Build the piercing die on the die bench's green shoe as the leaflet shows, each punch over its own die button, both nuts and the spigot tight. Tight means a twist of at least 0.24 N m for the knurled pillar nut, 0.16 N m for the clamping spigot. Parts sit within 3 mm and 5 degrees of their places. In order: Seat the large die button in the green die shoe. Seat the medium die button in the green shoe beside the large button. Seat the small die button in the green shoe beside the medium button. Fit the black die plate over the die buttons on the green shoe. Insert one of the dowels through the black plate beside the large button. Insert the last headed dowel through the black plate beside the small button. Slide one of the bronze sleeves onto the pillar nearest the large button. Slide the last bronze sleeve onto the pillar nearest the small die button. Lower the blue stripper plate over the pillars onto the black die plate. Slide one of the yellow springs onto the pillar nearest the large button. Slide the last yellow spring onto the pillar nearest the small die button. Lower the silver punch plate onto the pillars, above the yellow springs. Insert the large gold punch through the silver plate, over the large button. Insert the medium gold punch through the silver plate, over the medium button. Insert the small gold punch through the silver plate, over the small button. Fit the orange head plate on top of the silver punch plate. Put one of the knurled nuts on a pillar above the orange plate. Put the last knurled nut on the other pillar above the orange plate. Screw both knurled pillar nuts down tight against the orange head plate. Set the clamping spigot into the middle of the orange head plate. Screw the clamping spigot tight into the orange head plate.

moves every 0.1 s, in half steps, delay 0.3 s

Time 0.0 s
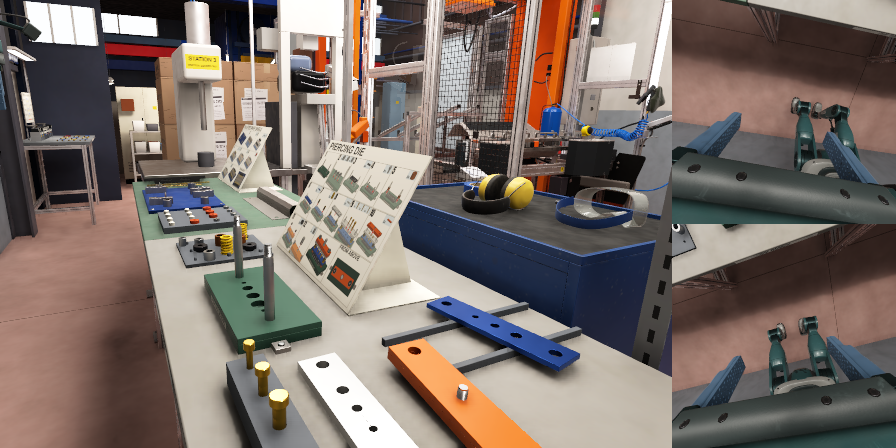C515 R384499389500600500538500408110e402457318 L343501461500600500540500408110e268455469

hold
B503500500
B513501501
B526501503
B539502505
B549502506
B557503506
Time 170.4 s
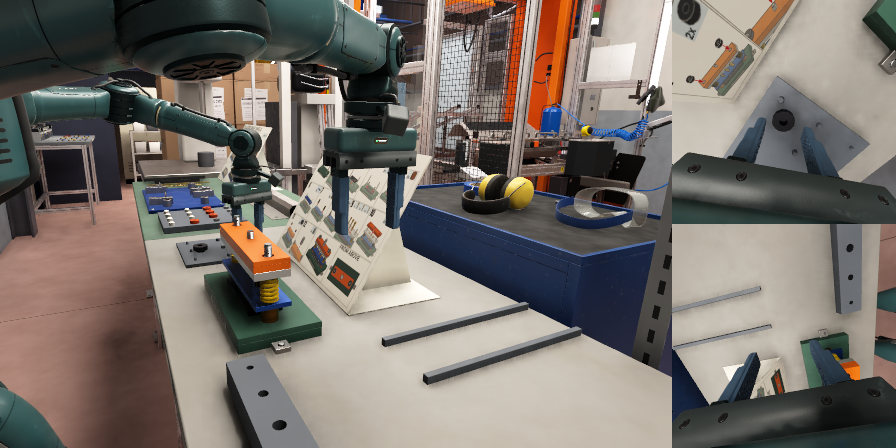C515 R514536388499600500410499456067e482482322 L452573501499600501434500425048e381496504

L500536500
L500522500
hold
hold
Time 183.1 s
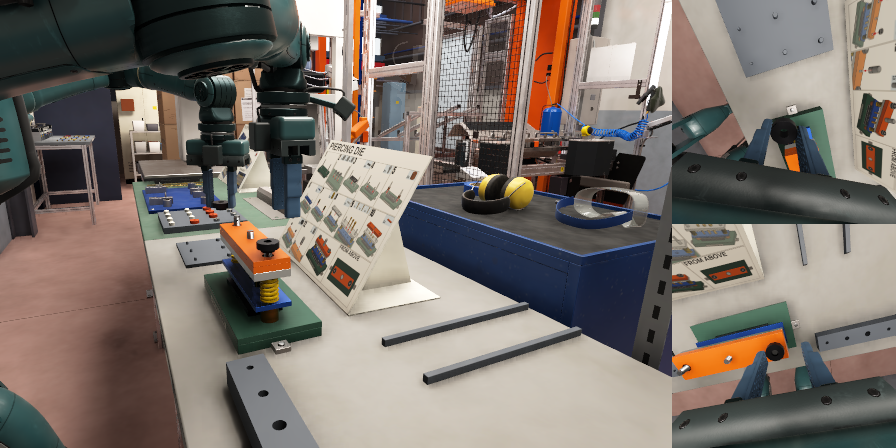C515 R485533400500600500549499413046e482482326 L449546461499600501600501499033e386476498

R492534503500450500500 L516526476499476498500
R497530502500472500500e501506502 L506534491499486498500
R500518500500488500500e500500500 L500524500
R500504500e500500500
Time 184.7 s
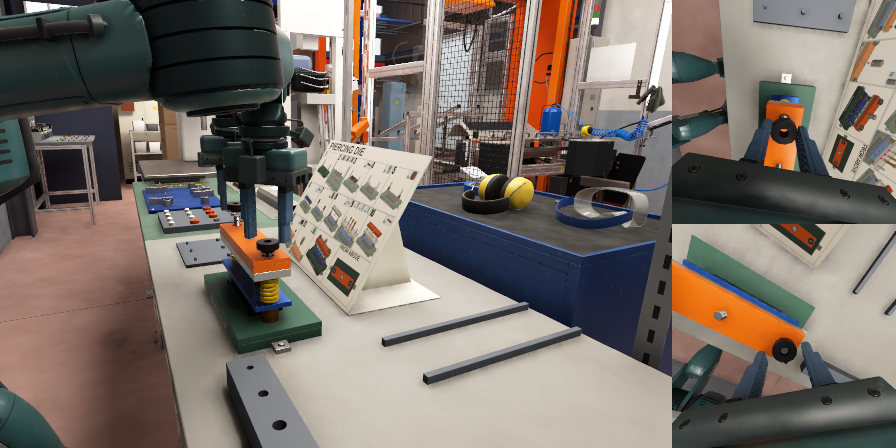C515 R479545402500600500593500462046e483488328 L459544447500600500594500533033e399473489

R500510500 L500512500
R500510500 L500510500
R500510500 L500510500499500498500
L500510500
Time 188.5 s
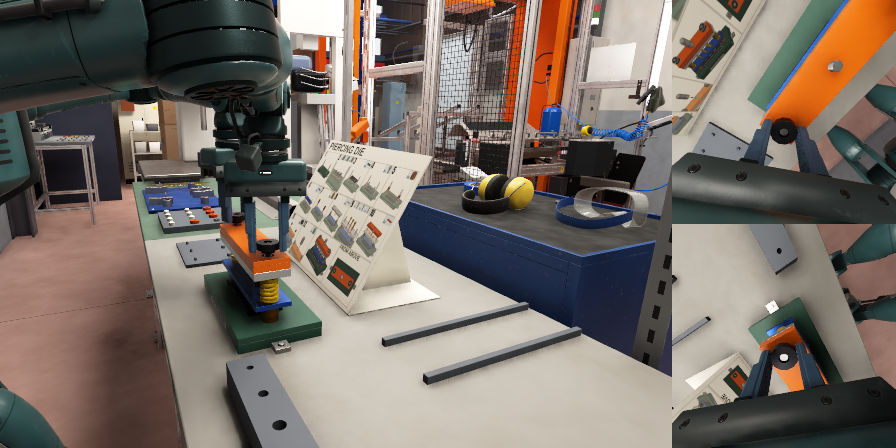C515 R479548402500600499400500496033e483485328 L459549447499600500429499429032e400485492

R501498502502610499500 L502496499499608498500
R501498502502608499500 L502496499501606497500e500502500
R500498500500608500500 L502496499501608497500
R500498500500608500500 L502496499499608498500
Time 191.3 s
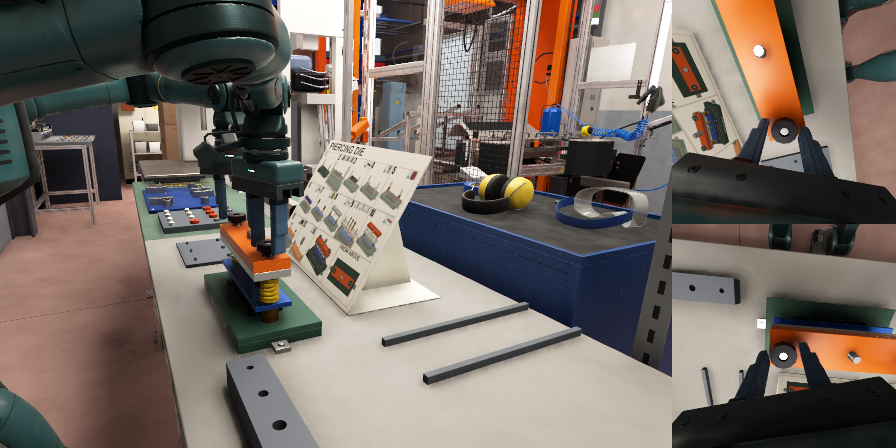C515 R479548402500600500424500565041e482483329 L459549447501600500400500494040e400487493

R500500500500388500500 L501500502500388500500
R500500500500388500500 L500500500500388500500
R500500500500388500500e500506500 L500500500498388501500e501490497
R500500500500388500500 L500500500498388501500
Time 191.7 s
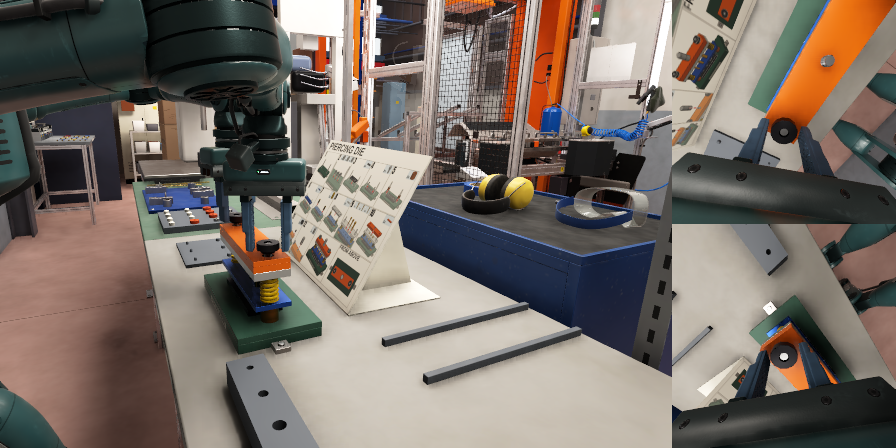C515 R479548402500600500401500489041e483486328 L459549447500600500435500424040e400485492

R500500500500388500500 L500500500500388500500
R500500500500388500500 L499500498501386502500e501484494
R500500500500390500500 L500500500498388501500
R500500500500388500500 L500498500498390501500
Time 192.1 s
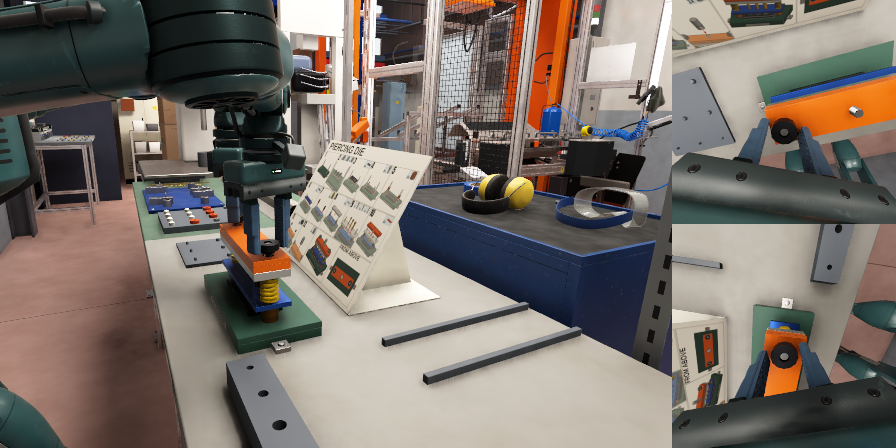C515 R479548402500600500438500421041e483487328 L459549447500600500509500400040e400483492

R498502501500386500500e500504500 L498500501500388500500e500486496
R500500500500390500500 L500500500500390500500
R500498500500388500500 L500500500500388500500
R500500500500388500500 L500502500498388501500e500482493
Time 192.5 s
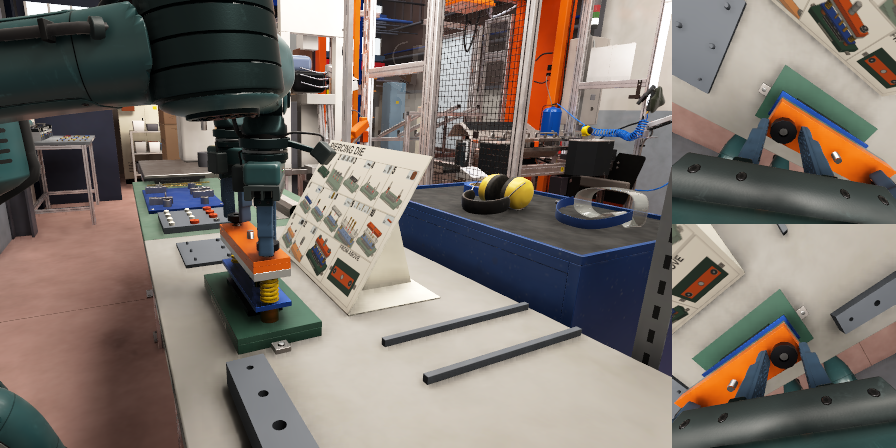C515 R479548402500600500515500401041e483490328 L459549447500600500579500439040e400480491

R500500500499390498500 L500500500498388501500
R500500500499408498500 L500498500500408500500
R500500500500450500500 L499500498500452500500
hold
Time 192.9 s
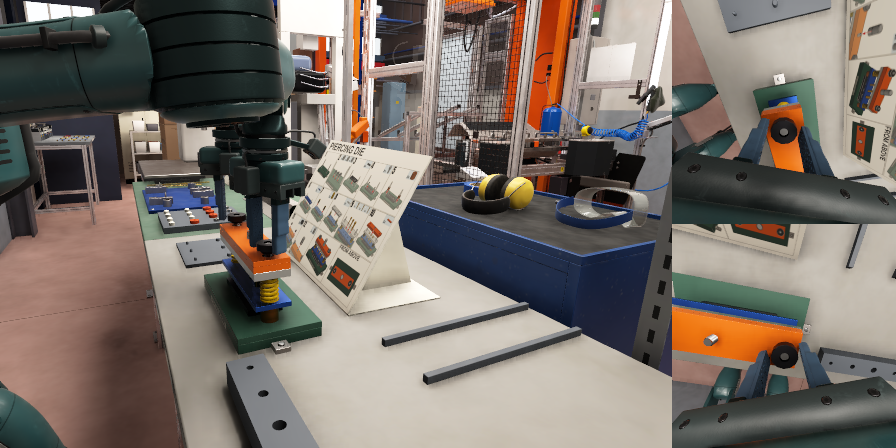C515 R479548402500600500582501442041e483491328 L459549447500600500599500514040e400477490

L500500500500498500500
hold
hold
R500500500500500500479 L500500500500502500479
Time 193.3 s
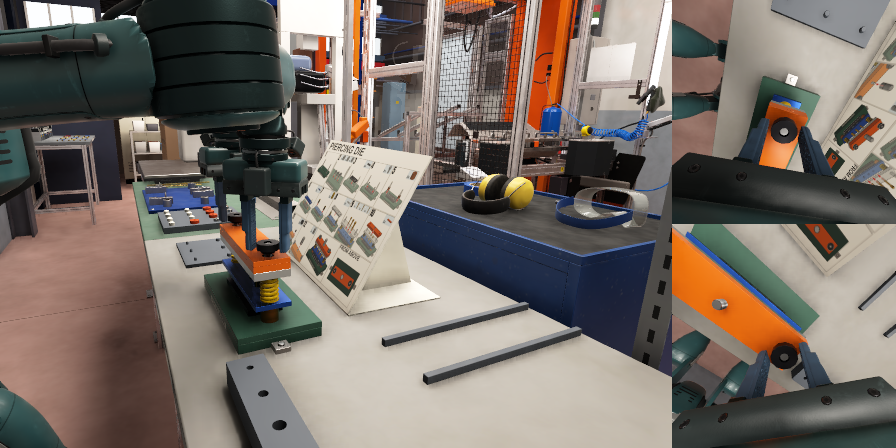C515 R479548402500600500598500481041e483492328 L459549447500600500584500554040e400475489

hold
hold
L500500500
R498500501500520500500 L500500500500520500500
R498500501500564500500e499490498 L500500500500562500500
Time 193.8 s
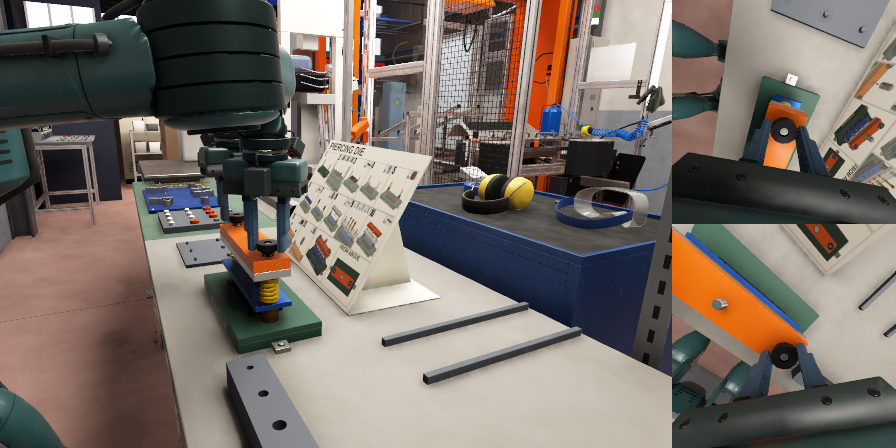C515 R479548402500600500598500481032e483492328 L459549447500600500585500553033e400475489

R498500501500596500500 L500500500500596500500
R498500501500608500500 L500500500500608500500e502512503
R500500500500610500500 L500500500502610499500
R500500500500612500500 L500500500502612499500
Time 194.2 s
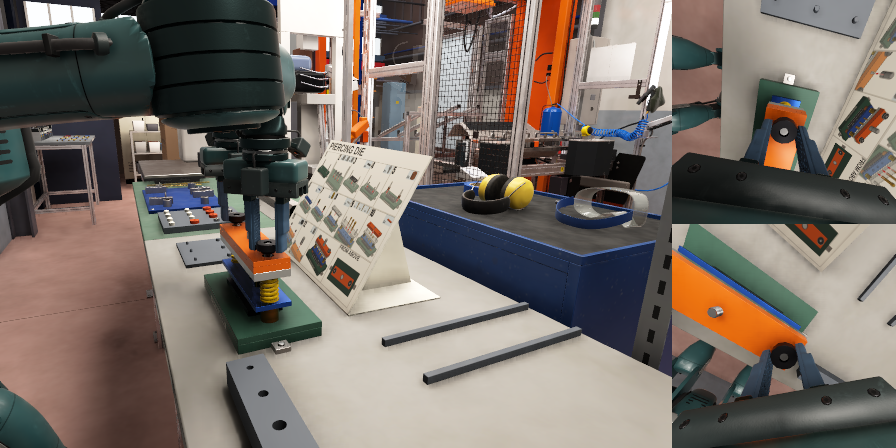C515 R479548402500600500592500462032e483491328 L459549447500600500593500536032e400476490

R500500500500612500500 L500500500500612500500e500514504
R500500500500614500500 L500498500500614500500
R500498500500612500500e498488501 L500498500500612500500e499508503
R500498500500612500500 L500498500499612498500
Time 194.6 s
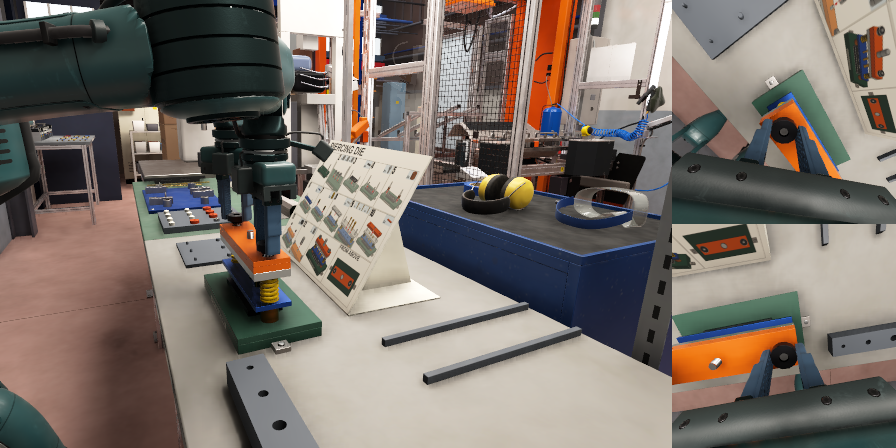C515 R479548402500600500538500408031e483490328 L459549447500600500591500459032e400479491

R500498500500612500500 L502498499499612498500
R500498500500612500500 L502498499500612500500e501508502
R500498500502612499500 L502498499500612500500
R500498500502612499500e497484499 L502498499499612498500
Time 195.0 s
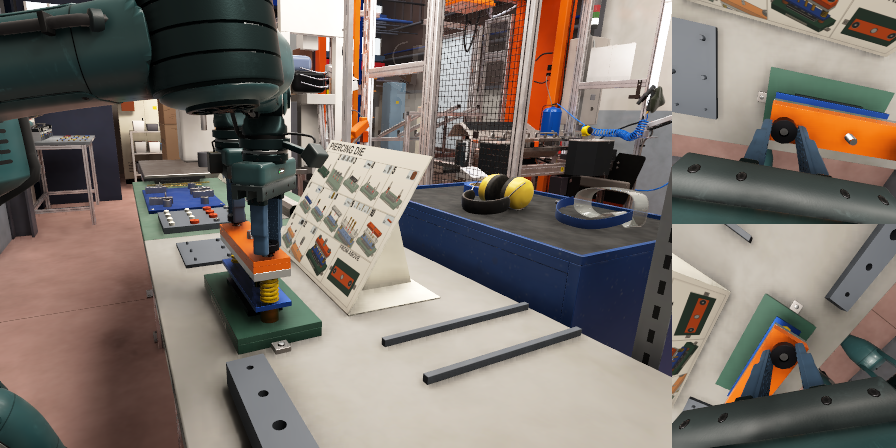C515 R479548402500600500459499409031e483488328 L459549447500600500533500406032e400482491

R500498500500612500500 L502498499499612498500
R500498500500612500500 L502498499501612497500e498508504
R500498500500612500500 L502498499501612497500
R500498500500612500500 L502498499501610497500e500500500
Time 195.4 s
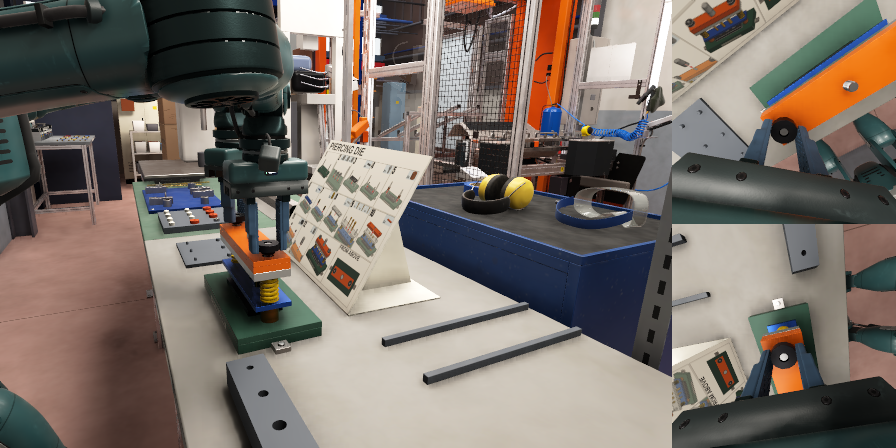C515 R479548402500600500406500466031e483486328 L459549447500600500454500411032e400484492

R500498500500614500500 L502496499501612497500
R500498500500612500500 L502496499501612497500
R500498500500612500500e497484502 L502496499499612498500
R500498500500612500500 L502496499499612498500
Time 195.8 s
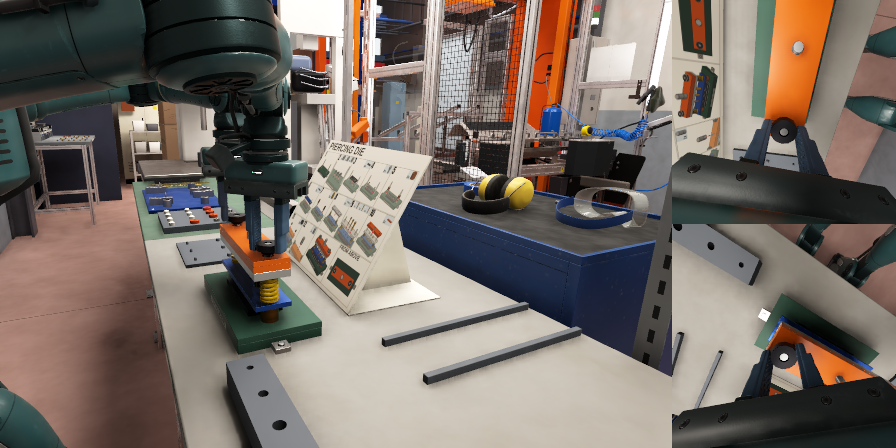C515 R479548402500600500411500545031e482484328 L459549447500600500404500471032e400486492

R500498500500610500500 L502496499501612497500e500502500
R500496500500610500500 L502496499501612497500
R500496500500612500500 L502496499501612497500
R500496500500612500500e495480503 L500496500500612500500e501504502
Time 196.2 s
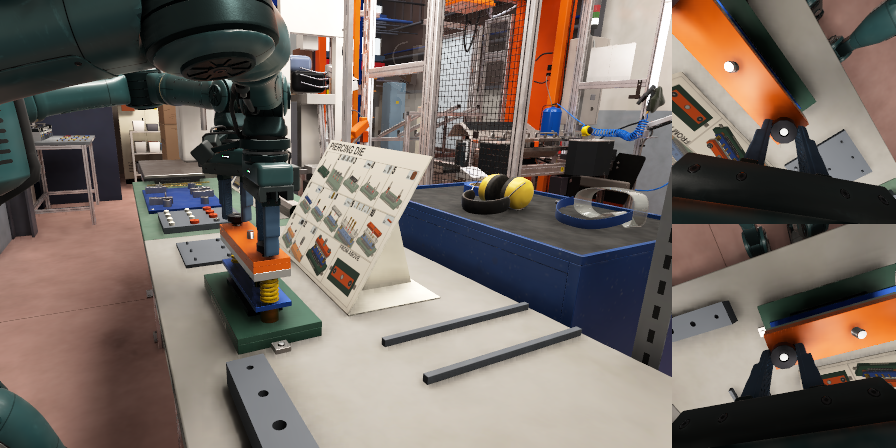C515 R479549402500600500472500596031e482482329 L459549447499600500413500550032e400488493

R500496500500612500500 L500496500500610500500
R500496500500612500500 L500496500501612497500
R500496500500592500510 L500496500501592497510e500502500
R500496500500550500509 L501496502500550500508
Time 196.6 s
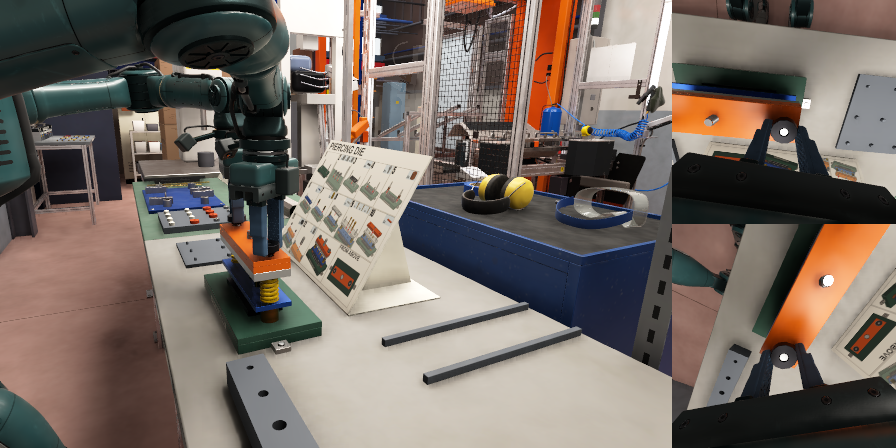C515 R479549402500600500549500587031e481479329 L459550447500600500476500597032e400490493

hold
L500502500
R500504500 L499504498
R500508500 L499508498
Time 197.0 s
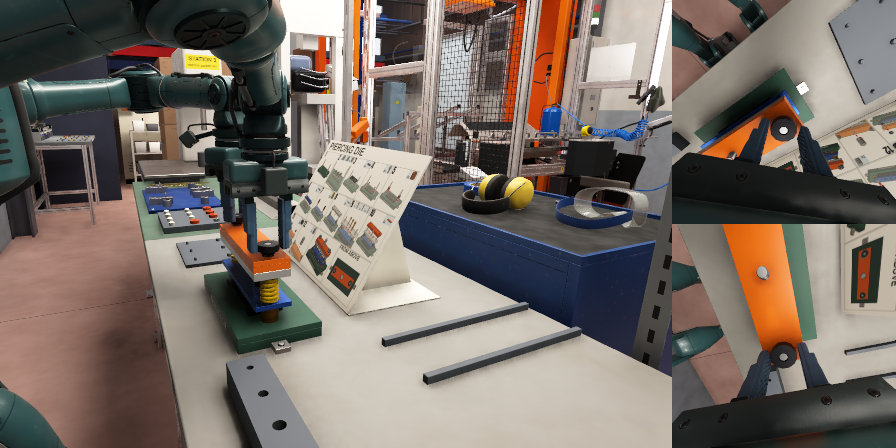C515 R479548402500600500590500543040e480477329 L459549447500600500536500593041e400490493

R500510500500478500500 L500510500500480500500
R500506500500438500500 L500506500500438500500
R500502500500404500500 L500502500500402500500e497496502
R500500500500390500500 L500500500500390500500
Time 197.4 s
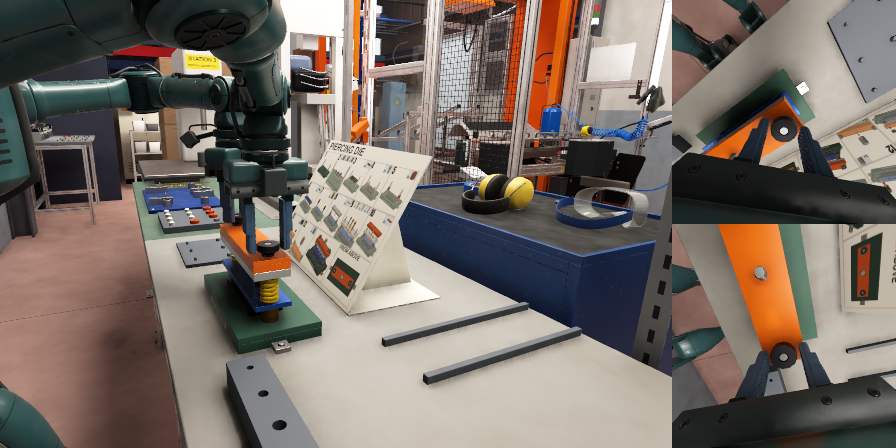C515 R479549402500600500591500542040e481477330 L459550447500600500537500593040e400491493

R500500500500388500500 L500500500500388500500e501488497
R500500500500388500500e502506499 L500500500498388501500
R500500500500388500500 L500498500498388501500
R500498500500388500500 L500498500500388500500
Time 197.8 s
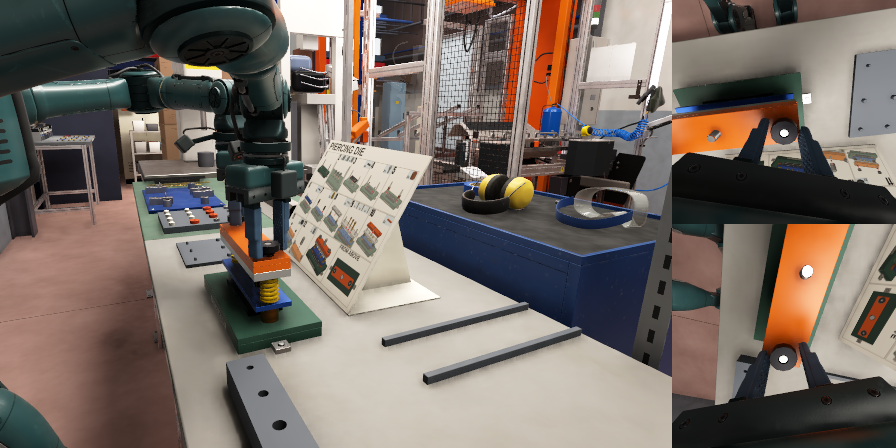C515 R479550402499600500552500585040e481480329 L459550447500600500479500598040e400490493

R500500500500388500500 L500500500500388500500
R500500500502390499500 L500500500498390501500e499488498
R500500500502390499500 L500500500498390501500
R499500498500388500500 L500500500501388502500
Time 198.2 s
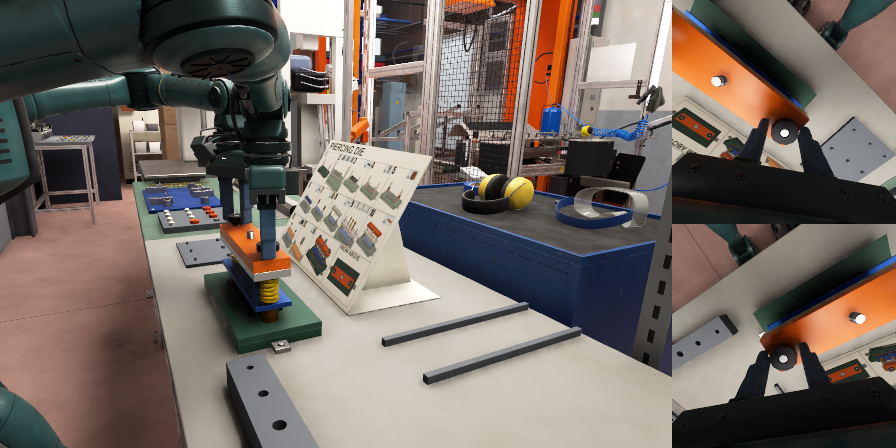C515 R479549402499600500474500596040e482482329 L459550447500600500414500552040e400489493

R500500500500388500500e501506502 L500500500501388502500
R500500500500388500500 L500500500498388501500
R500500500500388500500 L500500500498388501500e499488498
R500500500500388500500 L498500501498388501500
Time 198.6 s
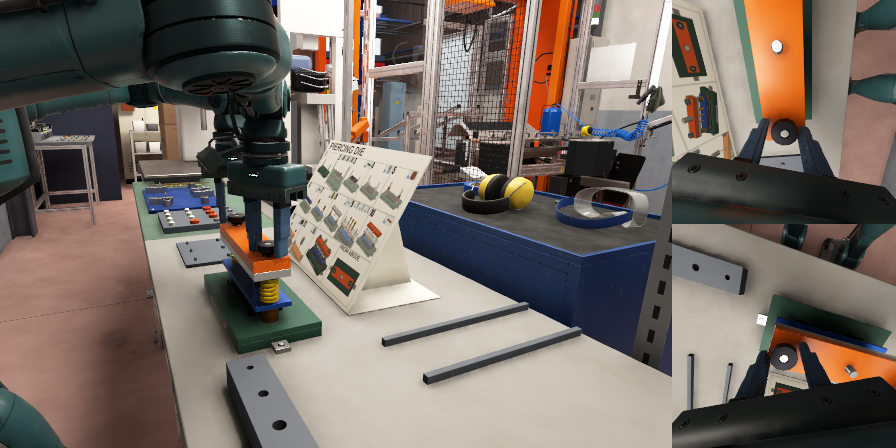C515 R479549402500600500412500548040e482485328 L459550447500600500403500475040e400487492

R500500500500388500500 L500500500500388500500
R500500500500388500500 L500500500500388500500
R498500501500388500500 L500500500500388500500e499490498
R500500500500388500500 L500500500498388501500
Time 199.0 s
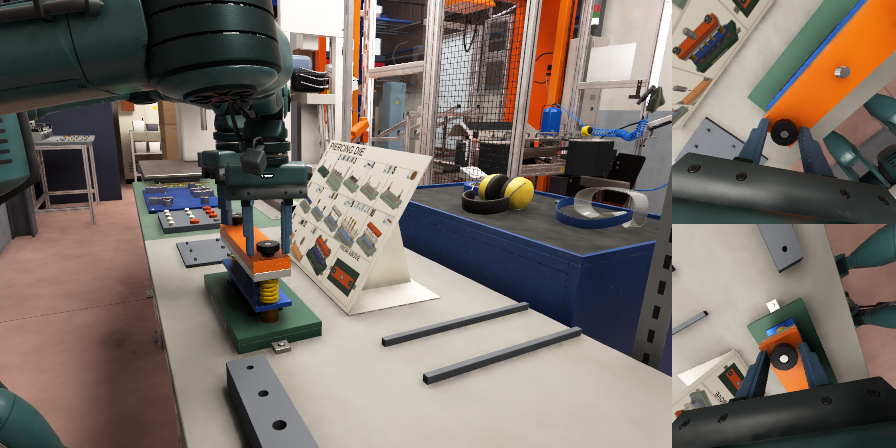C515 R479549402500600500405500470040e483486328 L459550447500600500452500413040e400485492

R500500500500388500500e500502500 L499500498498388501500e500484496
R500500500500388500500 L500500500499388503500
R500500500500388500500 L500500500501388502500
R500500500500390500500 L500500500500390500500
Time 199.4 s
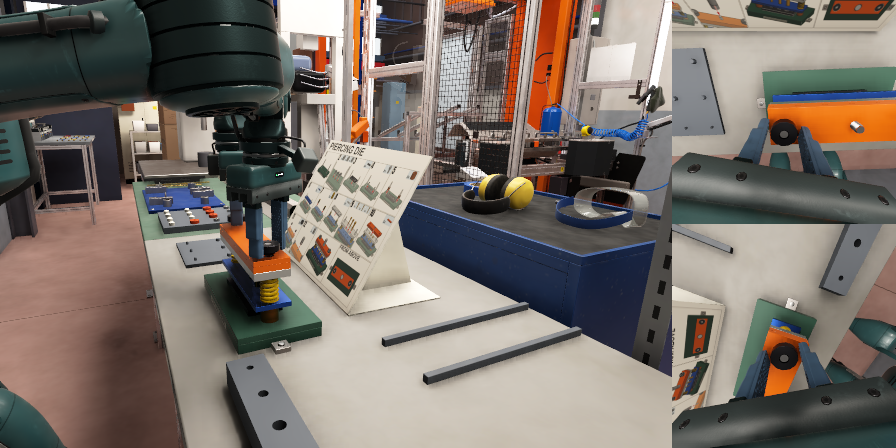C515 R479549402500600500456500410040e483489328 L459550447500600500530500404040e400484492

R500500500500388500500 L500500500500388500500e498482497
R500500500500388500500 L500500500498388501500
R500500500500410500500 L500500500500410500500
R500502500500452500500 L500500500500452500500
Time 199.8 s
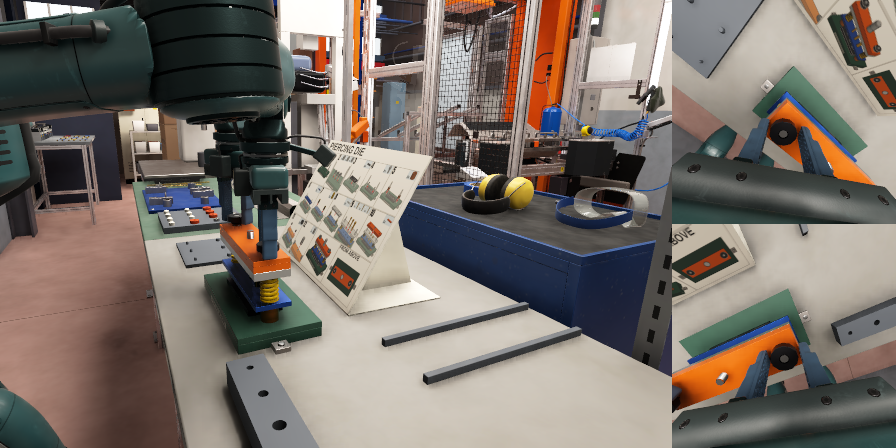C515 R479549402500600500535500406040e483490328 L459550447500600500590500456040e400481491

hold
hold
L500500500500500500500
hold
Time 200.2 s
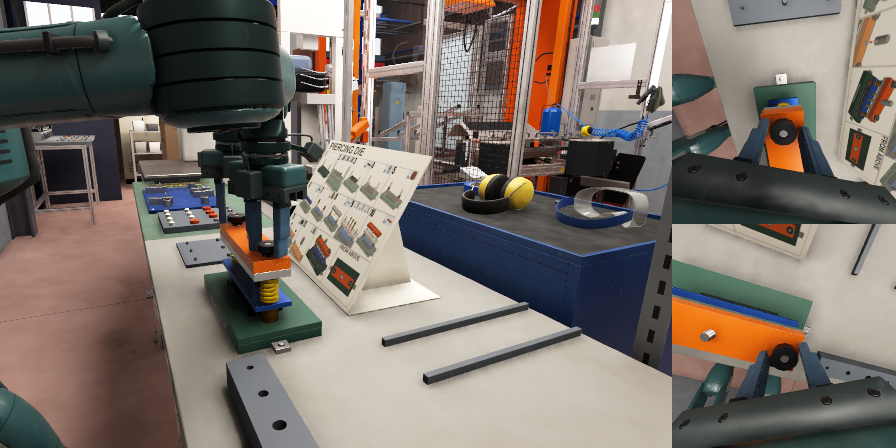C515 R479549402500600500582500443040e483491328 L459550447500600500599500515040e400479490

hold
R500498500500454500500e499494503 L500500500500456500500
R500498500500418500479 L500500500500418500479
R500500500500434500500 L500500500500434500500
hold
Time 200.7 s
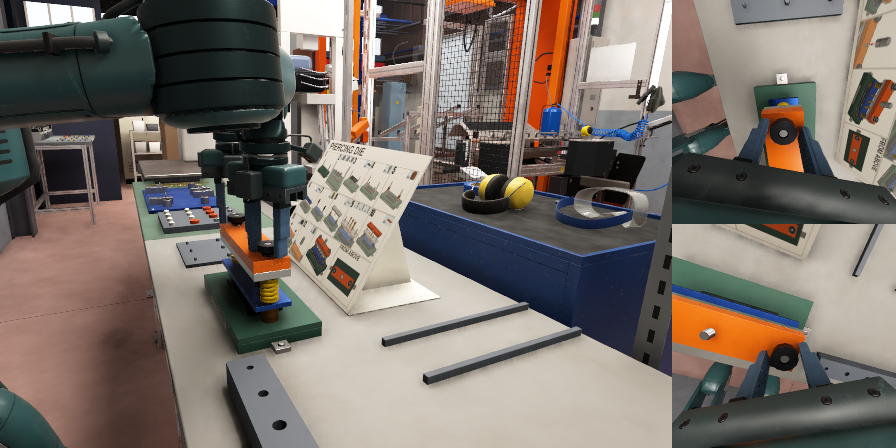C515 R479549402500600500584500446040e483491328 L459550447500600500598500519040e400479490

L500500500500496500500
R498502501500508500500 L500500500500508500500
R498502501500544500500 L500500500500546500500e500500500
R498502501500586500500 L500500500500586500500
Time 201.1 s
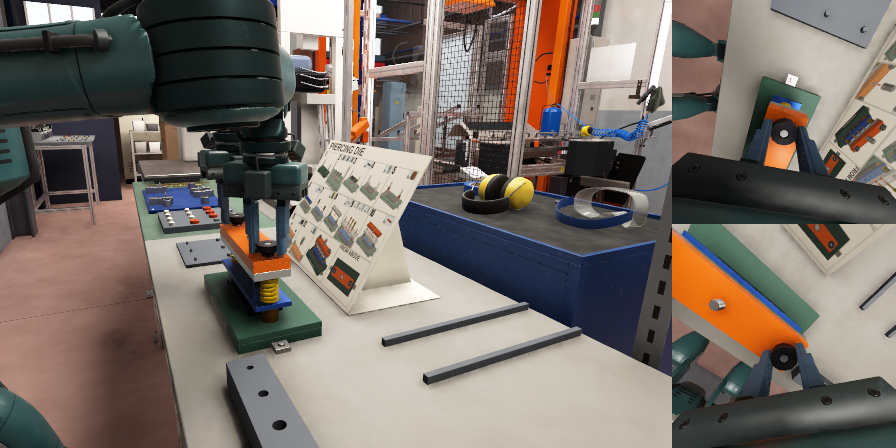C515 R479549402500600500598500481031e483491328 L459550447500600500584500554032e400478490

R500502500500608500500 L500500500500608500500
R500502500500612500500 L500500500499610498500e499514506
R498502501500612500500e499490498 L501500502499610498500
R498500501500612500500 L500500500500612500500
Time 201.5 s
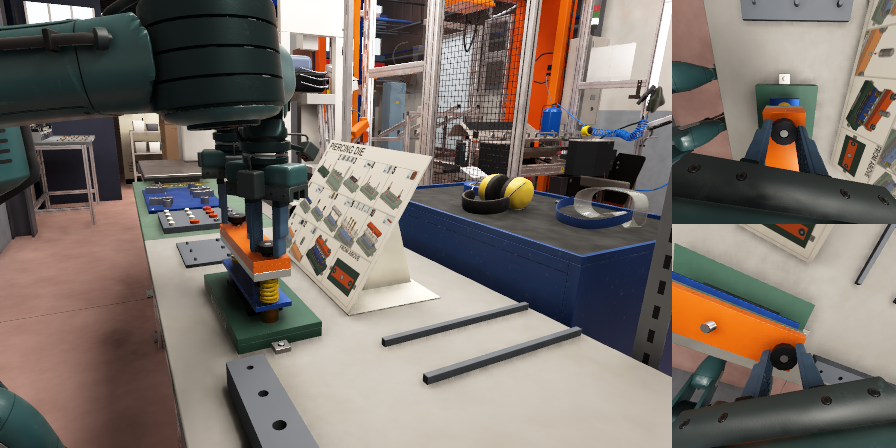C515 R479549402500600500582500443031e483491328 L459550447500600500599500515032e400478490

R498500501500614500500 L500498500502614499500
R498500501500614500500 L501498502501612497500e499508503
R498500501500612500500 L503498501500612500500
R498500501500610500500e498488501 L503498501502612499500
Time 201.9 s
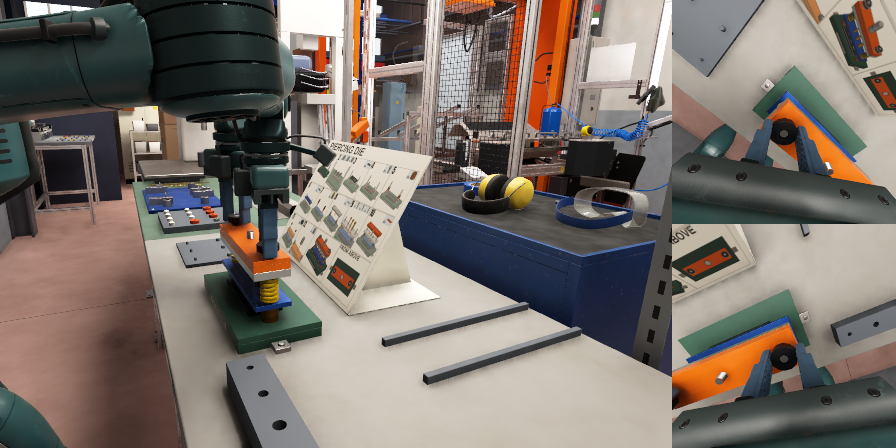C515 R479549402500600500516500401031e483489328 L459550447500600500580500439031e400481491

R498500501500612500500 L503498501501612497500
R498500501500612500500 L503498501499612498500e498508504
R498500501500612500500 L502498499501612497500
R500500500500612500500 L502498499501612497500
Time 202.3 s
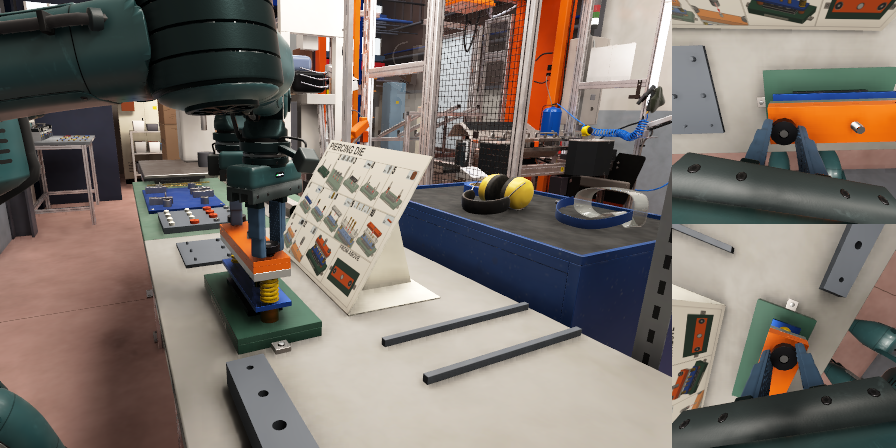C515 R479549402500600500440500420031e483488328 L459551447500600500511500401031e400484492

R500500500500612500500e498488501 L502498499499612498500e498504501
R500500500500610500500 L502498499499610498500
R500500500500612500500 L502498499501612497500
R501500502500612500500 L502496499501612497500
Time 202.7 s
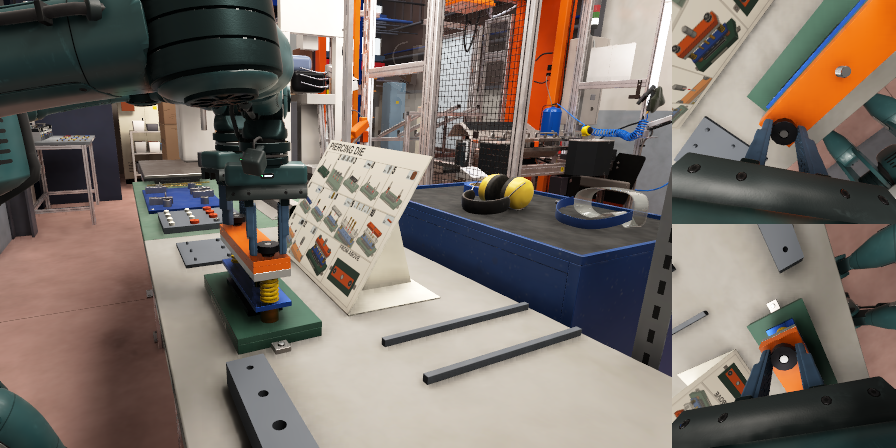C515 R479549402500600500401500488031e483487328 L459551447500600500436500423031e400486492

R501500502500614500500e498486504 L502496499501614497500e498504501
R501500502500612500500 L502496499499612498500
R500498500500612500500 L502496499499612498500
R500498500500614500500 L502496499499612498500e498506504
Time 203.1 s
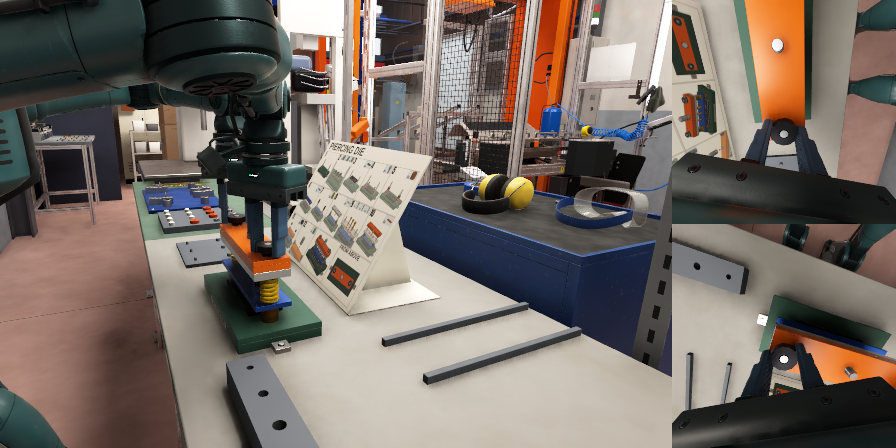C515 R479550402500600500423500563031e482485328 L459551447499600500400499493031e400488493

R500498500500612500500 L502496499499612498500
R500498500500612500500 L502496499499614498500e498498501
R500498500500612500500 L502496499499612498500
R500498500500612500500e495482503 L502496499499612498500
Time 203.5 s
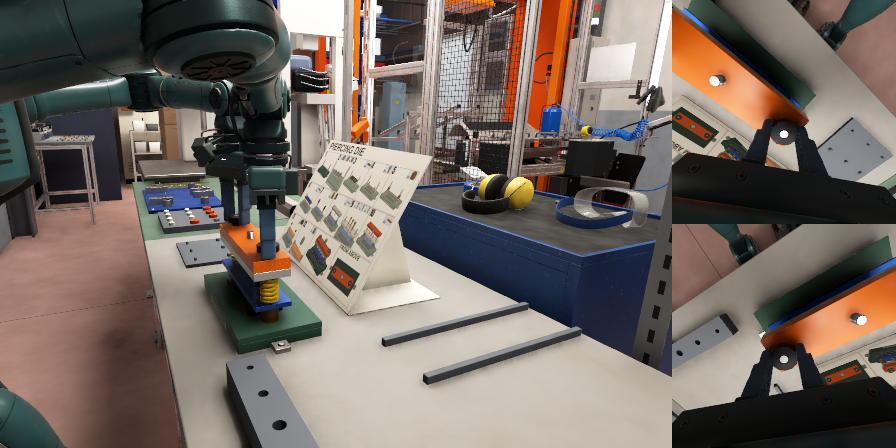C515 R479550402500600500493500600031e482482329 L459551447499600500426499567031e400489493

R500498500500612500500 L503496501499610498500
R502498499500606500510 L503496501499604498510
R502498499500566500509 L503496501499566498509
R500500500500524500500 L498498501499526498500
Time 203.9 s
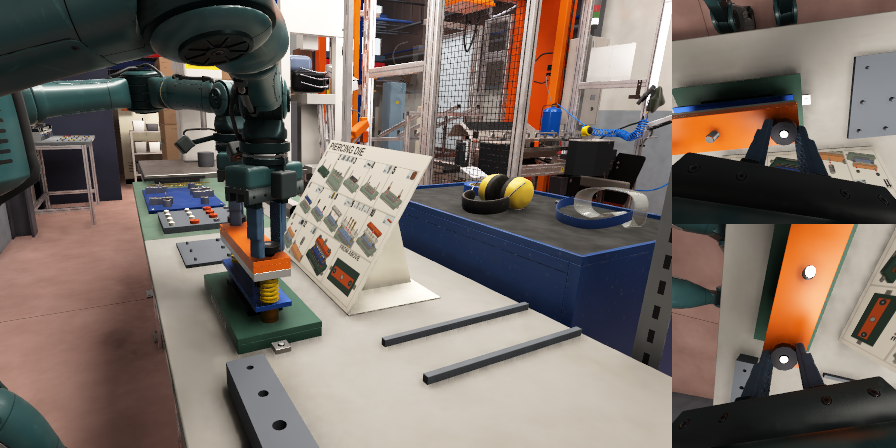C515 R479550402500600500567500574031e481479329 L459551447499600501498499600031e401490493

R500502500500504500500
R500500500500492500500 L498500501498492501500e497496502
R500500500500456500500 L499500498498454501500e502490496
R500500500500414500500 L501500497500414500500
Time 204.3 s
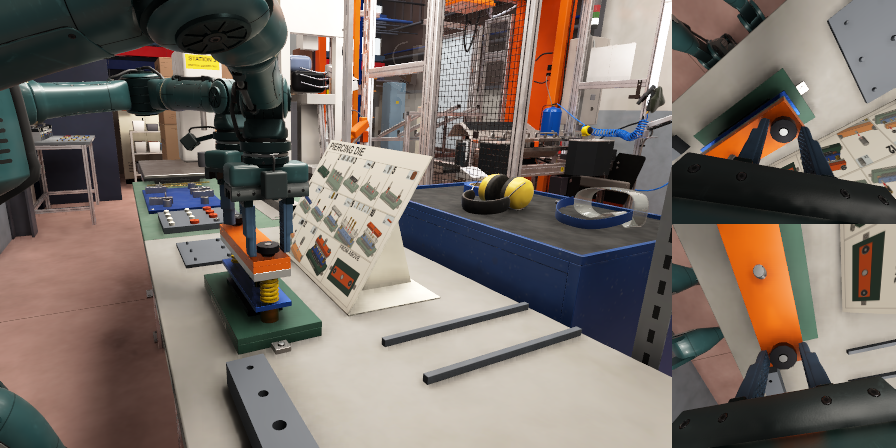C515 R479549402500600500591500542040e481477330 L459550447500600500537500593040e400492493

R500500500500392500500 L500502500500392500500
R500500500500388500500e503508498 L500500500498388501500
R500500500500388500500 L500500500498390501500
R500500500500388500500 L500500500501390502500e502488496
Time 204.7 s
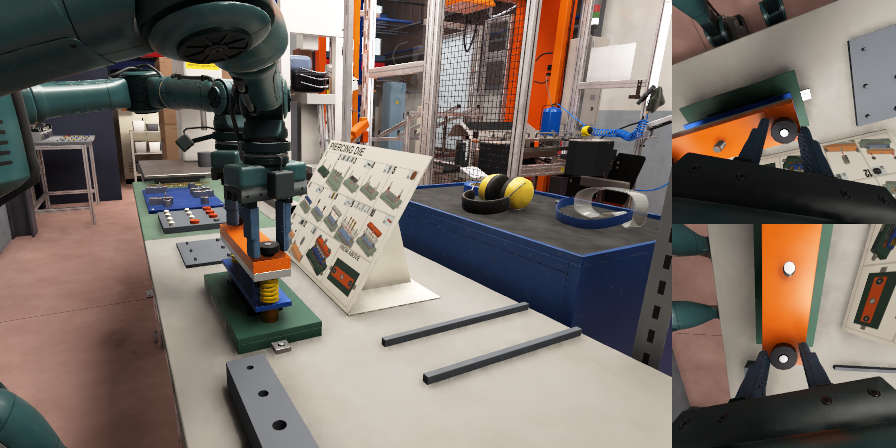C515 R479549402500600500566500575040e481479329 L459550447500600500497500600040e400490493

R500500500500388500500 L500502500501386502500
R500500500500390500500 L500500500500388500500
R500500500500388500500 L500500500498388501500e497494502
R500500500500388500500 L500500500498388501500
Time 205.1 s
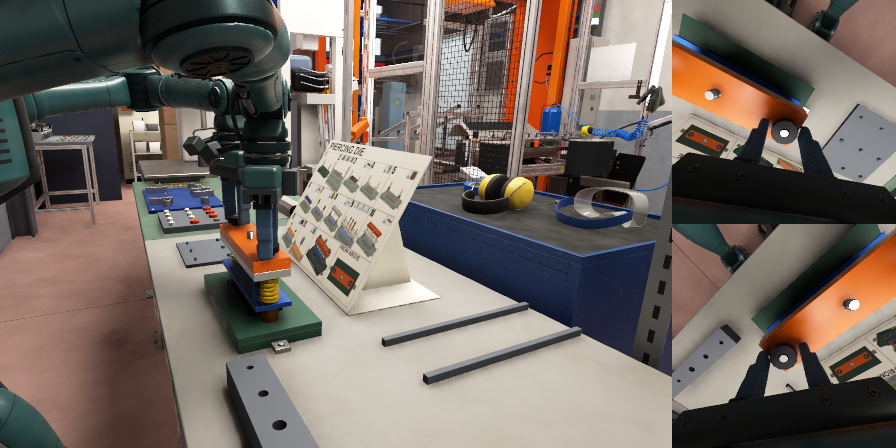C515 R479549402499600500492500600040e482481329 L459550447500600500426500567040e400489493

R500500500500388500500 L500500500500388500500
R500500500500388500500e501506497 L500500500500390500500e499488498
R498500501500388500500 L500500500498388501500
R498500501500390500500 L500498500498388501500
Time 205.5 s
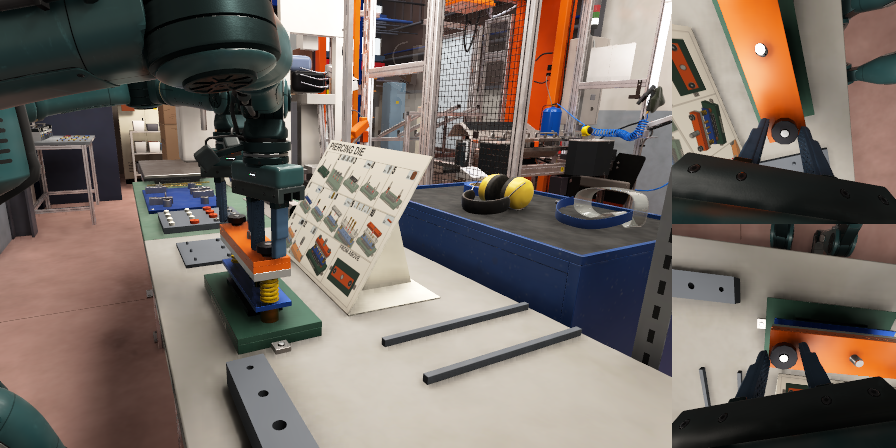C515 R479549402500600499423500563040e482484329 L459550447500600500400500493040e400488493

R500502500500388500500 L500500500498388501500e501490497
R500500500500386500500 L500500500501388502500
R499500498500388500500 L500500500501388502500
R500500500500390500500e501504497 L498500501500388500500e499490498
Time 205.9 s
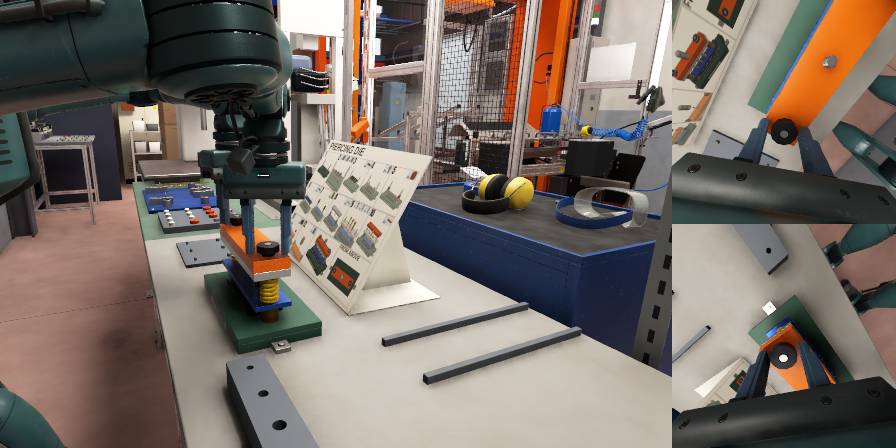C515 R479549402500600500401500488040e483486328 L459550447500600500436500423040e400486492

R500500500500388500500 L498500501498388501500
R500500500500388500500 L500500500498388501500
R500500500500388500500 L502500499500388500500e501490497
R500500500500388500500 L502500499500388500500
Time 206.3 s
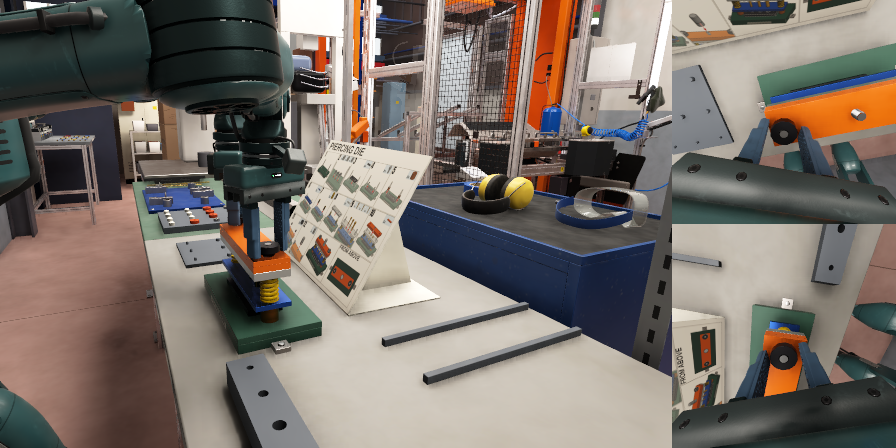C515 R479549402500600500440500420040e483488328 L459550447500600500512500401040e400484492

R500500500500388500500 L499500498500388500500e500484496
R500500500500388500500 L498500501498388501500
R500500500500390500500e500502500 L500500500498390501500
R500500500500396500500 L500500500500396500500
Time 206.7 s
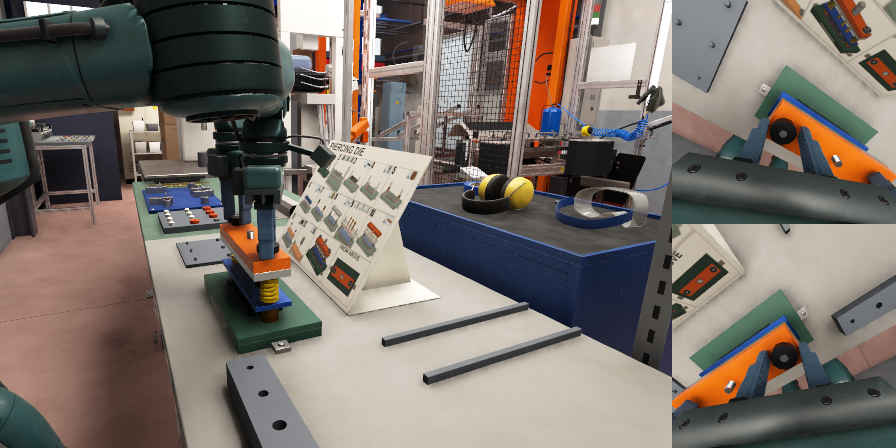C515 R479549402500600500517500401040e483489328 L459550447500600500580500440040e400482491

R500500500500432500500 L500500500500432500500e501486494
R500500500500474500500 L500500500500474500500
hold
hold
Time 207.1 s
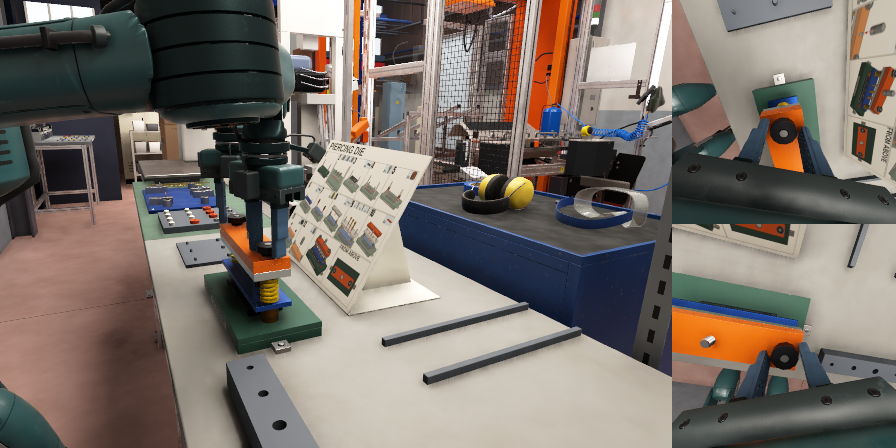C515 R479549402500600500580500440040e483491328 L459550447500600500599500511040e400480491

hold
hold
R500500500500456500500 L500500500500456500500
R500500500500418500479 L500500500500418500479
R500500500500432500500 L500500500500434500500
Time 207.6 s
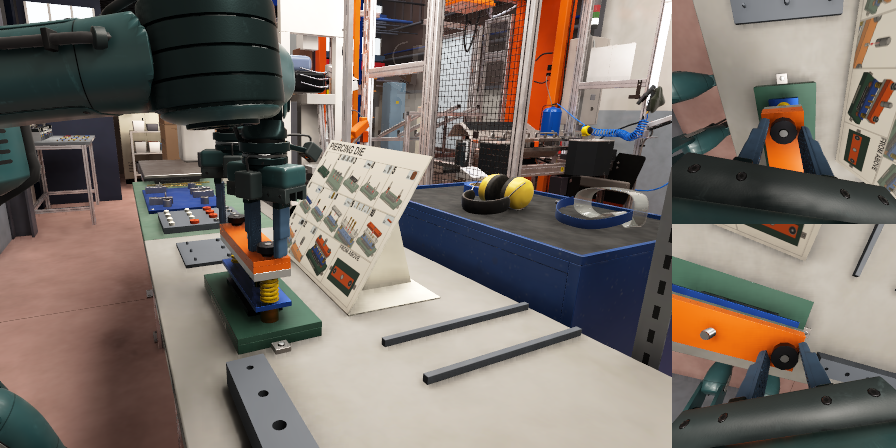C515 R479549402500600500583500444040e483491328 L459550447500600500599500516040e400479490

L500500500500474500500
hold
R498500501500508500500 L500500500500508500500
R498500501500546500500 L500500500500546500500
